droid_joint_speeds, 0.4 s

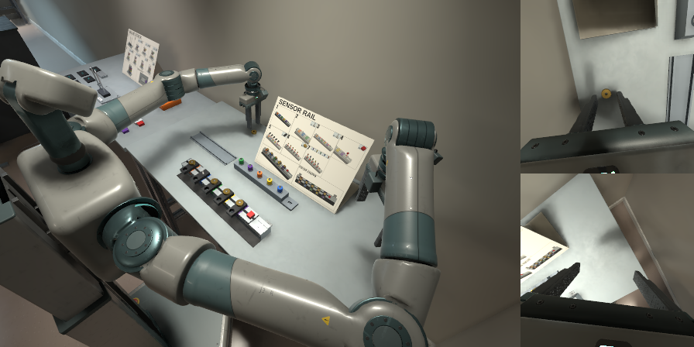R joints 103 70 -79 100 -81 112 -108, 525 -499 244, 0 0 -100, -65 -76 0, 128. L joints 88 22 -85 56 86 -92 -55, 779 211 63, -1 0 -100, -100 -3 1, 46. Torso joints 654. Base. Camera 51 -587 814, 49 51 -71, 71 -70 -1

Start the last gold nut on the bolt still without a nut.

[0.00, 0.00, 0.00, 0.00, 0.00, 0.00, 0.00, 0.00, 0.00, 0.00, 0.00, 0.00, 0.00, 0.00, 0.00, 0.64, 0.000, 0.000, 0.000, 0.000]
